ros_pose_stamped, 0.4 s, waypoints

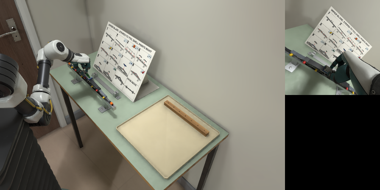R 511 -307 150, 4 -7 -100, 58 -81 8, 3, tips 15 33 124, 16 58 125, 7 44 66, -9 41 58, -21 40 53. Base. Camera -518 -532 916, 73 -6 -68, -8 -100 0
pose: {position: {x: 0.5111, y: -0.3072, z: 0.1499}, orientation: {x: 0.952, y: 0.303, z: 0.010, w: 0.039}}
gripper: {position: 0.0033}
thumb: {thumb_x: 0.0152, thumb_y: 0.0329, thumb_z: 0.1240}
index: {index_x: 0.0159, index_y: 0.0584, index_z: 0.1255}
middle: {middle_x: 0.0068, middle_y: 0.0440, middle_z: 0.0659}
ring: {ring_x: -0.0094, ring_y: 0.0408, ring_z: 0.0578}
little: {little_x: -0.0212, little_y: 0.0403, little_z: 0.0525}
base: {forward: 0.0000, left: 0.0000, turn_left: 0.000}

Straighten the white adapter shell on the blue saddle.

pose: {position: {x: 0.5131, y: -0.3139, z: 0.1502}, orientation: {x: 0.953, y: 0.303, z: 0.002, w: 0.004}}
gripper: {position: 0.0000}
thumb: {thumb_x: 0.0160, thumb_y: 0.0410, thumb_z: 0.1217}
index: {index_x: 0.0171, index_y: 0.0504, index_z: 0.1230}
middle: {middle_x: 0.0068, middle_y: 0.0440, middle_z: 0.0629}
ring: {ring_x: -0.0104, ring_y: 0.0418, ring_z: 0.0558}
little: {little_x: -0.0211, little_y: 0.0408, little_z: 0.0512}
base: {forward: 0.0000, left: -0.0001, turn_left: 0.000}
